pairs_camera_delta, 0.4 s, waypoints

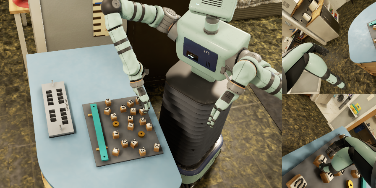R 10 63 1684, -7 69 72, 49 65 -57, 32, tips 13 18 104, 17 62 105, 4 62 105. L 278 81 1302, -8 69 72, 63 -53 57, 81, tips 13 10 103, 18 -89 104, 3 -90 105. Base. Camera 1308, 8 -69 -72

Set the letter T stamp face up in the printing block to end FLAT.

R: position x=-1 y=+13 z=+14 grip=+1 thumb thumb_x=+0 thumb_y=+0 thumb_z=+0 index index_x=+0 index_y=+0 index_z=+0 middle middle_x=+0 middle_y=+0 middle_z=+0 | L: position x=+0 y=+0 z=+0 rotation rx=-0.1 ry=+0.0 rz=+0.0 | base forward=+0 left=+0 turn_left=+0.0
